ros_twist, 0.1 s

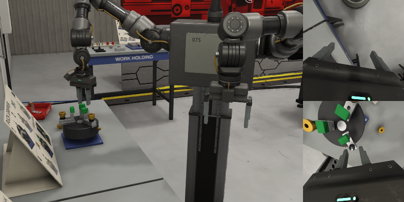R 214 -546 153, 0 0 -100, -15 -99 0, 33. L 535 87 256, 0 0 -100, 0 100 0, 110. Base. Camera 1514 97 651, -92 -23 -33, -25 97 1

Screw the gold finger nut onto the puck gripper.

right_twist: {linear: {x: -0.017, y: -0.113, z: -0.001}, angular: {x: 0.00, y: 0.00, z: 0.27}}
right_gripper: {position: 0.033}
left_twist: {linear: {x: 0.000, y: 0.000, z: 0.000}, angular: {x: 0.00, y: 0.00, z: 0.00}}
left_gripper: {position: 0.110}
cmd_vel: {linear: {x: 0.000, y: 0.000}, angular: {z: 0.00}}
